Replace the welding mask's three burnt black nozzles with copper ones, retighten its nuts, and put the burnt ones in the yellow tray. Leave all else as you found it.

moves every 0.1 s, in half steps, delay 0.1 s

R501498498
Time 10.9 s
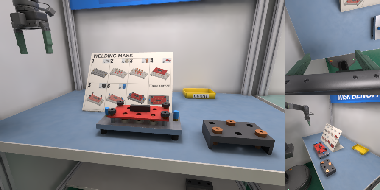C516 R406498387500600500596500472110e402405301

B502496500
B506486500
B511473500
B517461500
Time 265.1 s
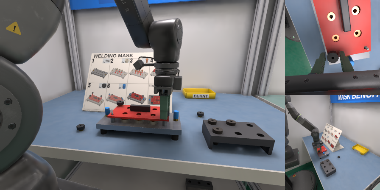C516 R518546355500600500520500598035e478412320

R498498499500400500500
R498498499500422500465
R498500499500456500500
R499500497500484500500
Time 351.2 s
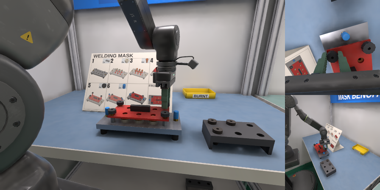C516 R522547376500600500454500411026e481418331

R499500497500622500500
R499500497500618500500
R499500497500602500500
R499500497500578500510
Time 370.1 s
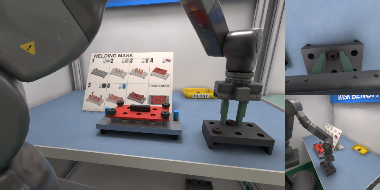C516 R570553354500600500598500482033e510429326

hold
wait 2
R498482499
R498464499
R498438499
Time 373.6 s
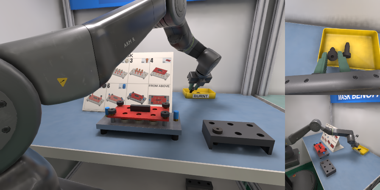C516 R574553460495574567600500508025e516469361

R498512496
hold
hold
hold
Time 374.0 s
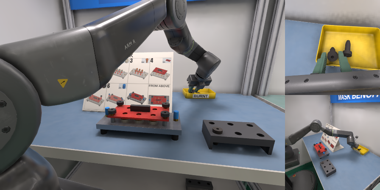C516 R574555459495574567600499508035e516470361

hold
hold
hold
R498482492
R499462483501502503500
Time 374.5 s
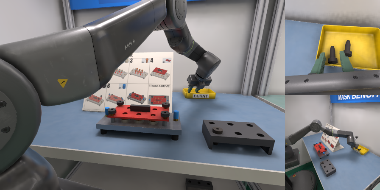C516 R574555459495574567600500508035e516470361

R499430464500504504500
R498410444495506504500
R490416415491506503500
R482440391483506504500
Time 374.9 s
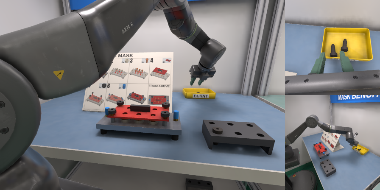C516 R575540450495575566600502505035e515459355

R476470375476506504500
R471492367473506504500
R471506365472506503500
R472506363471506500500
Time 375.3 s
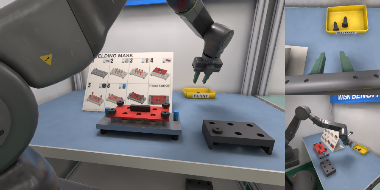C516 R570535424496585553600505499035e509440343

R470506362471506500500
R469506363473506502500
R470506362471506500500
R470506362471506500500
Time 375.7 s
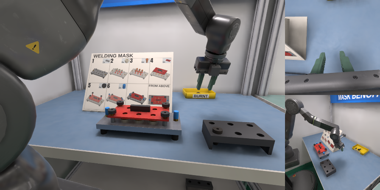C516 R564536395498593536600505493035e504428332

R469504363471508500500
R472504363471508500500
R472506363471508500500
R472510366472506499500
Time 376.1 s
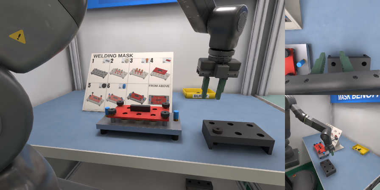C516 R558537366499599517599503487035e498420322

R475520384475506498500
R480532409479504499500
R487536446488502500500
R494530477493502500500
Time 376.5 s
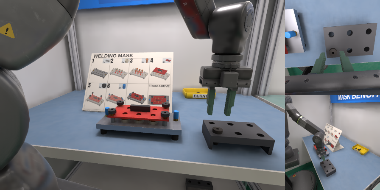C516 R554542344500600502599500483035e496416316

R497516493
hold
hold
hold
R498516499
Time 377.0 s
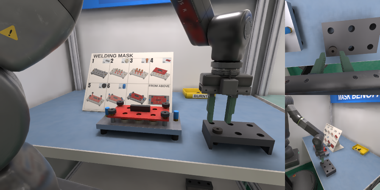C516 R553546342500600500598500482035e498417317

R498532499
R498536499
R498528499
R498516499
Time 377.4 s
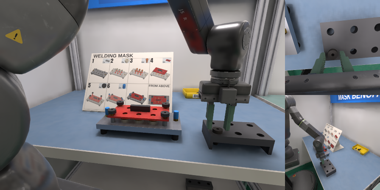C516 R554551342500600499598500482035e501420319

hold
hold
R498498499501500498465
hold
hold
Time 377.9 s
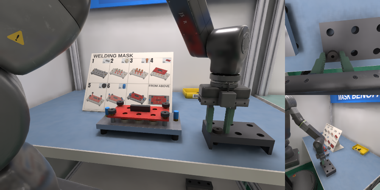C516 R554553342500600500598500482035e502421320

hold
hold
hold
R498482499
R498462499
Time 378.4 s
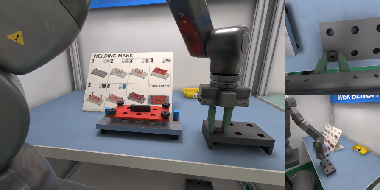C516 R554553342500600500598500482025e502421320

R498436499
R500420504502500501500
R510418533506502499500
R522432566511502498500
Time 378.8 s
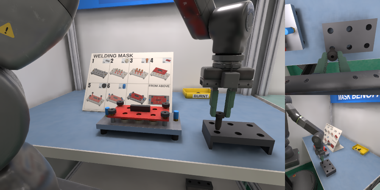C516 R554539343500600501598500482025e496416315

R535462601518502495500
R542490622522502495500
R547506630525504495500
R548508633526504493500
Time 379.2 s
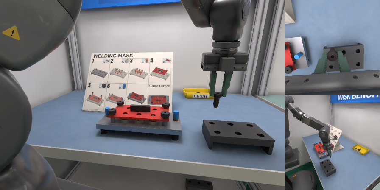C516 R562533366503599514598499480025e496417318

R547506630524502492500
R546504632524502492500
R546504632525502495500
R547504630525502495500
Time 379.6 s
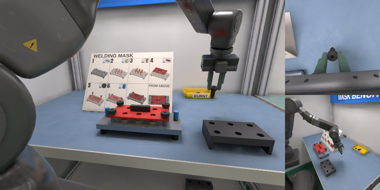C516 R573534394509595530598498478025e503426330

R547504630526504493500
R547504630526504493500
R547504630526502493500
R547504630526502493500
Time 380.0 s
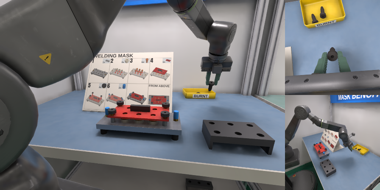C516 R583536422513588546597499476025e509439342

R546504627527502496500
R542506622525502495500
R537516602520502494500
R527524579517502496500
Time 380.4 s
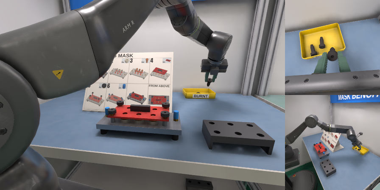C516 R592537449516579560597500475025e516458354

R516526546511502498500
R507522519507502497500
R502512504
hold
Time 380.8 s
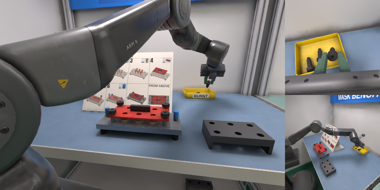C516 R596543457518574564596500473025e518471360

hold
hold
R497510501
R497524501
R497542501
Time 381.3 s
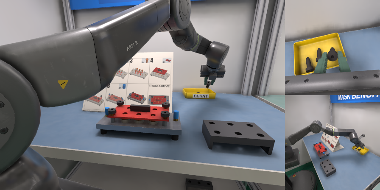C516 R596544457518574564596500473025e519472360

R497548501
R497540501
R497524501500500500510
R498510499
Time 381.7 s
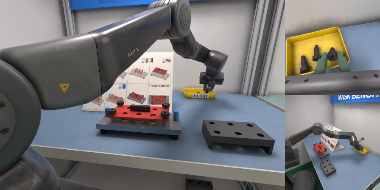C516 R596553458518574564596500473025e520477362

hold
hold
R497498498
hold
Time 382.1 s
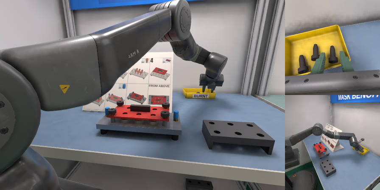C516 R596555458518574564596500473035e520478362

hold
R495482492
R494462484
R487428468
R478408453497500501500
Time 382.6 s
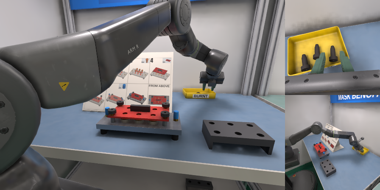C516 R595550456518574564596500473035e519474361

R461402435493500503500
R443414423488500504500
R427432415482500505500
R418448414480500506500
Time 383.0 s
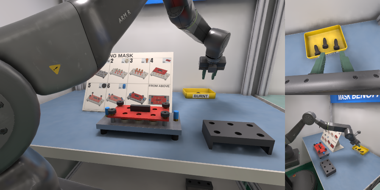C516 R586531442517578560596500473035e513451351

R420462420480498506500
R432468432482498505500
R452478453488500504500
R471486472492500502500
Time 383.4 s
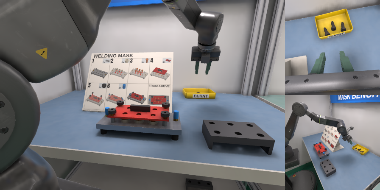C516 R571523426514585550596500474035e502433341

R485496486494500501500
hold
R497498498
hold
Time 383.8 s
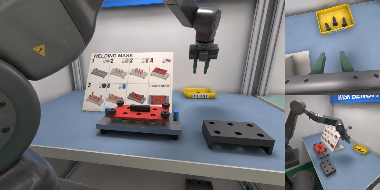C516 R569522424513587547596500473035e499430339

hold
hold
hold
R498498499
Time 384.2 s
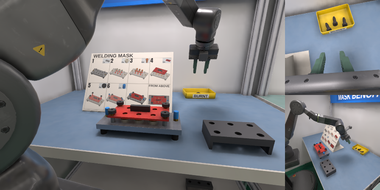C516 R569522424513587547596500473035e499430339

hold
hold
hold
hold
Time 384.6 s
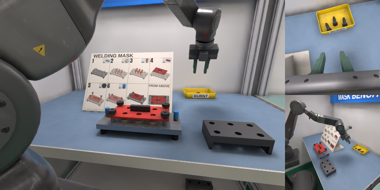C516 R569522424513587547596500473035e499430339

done
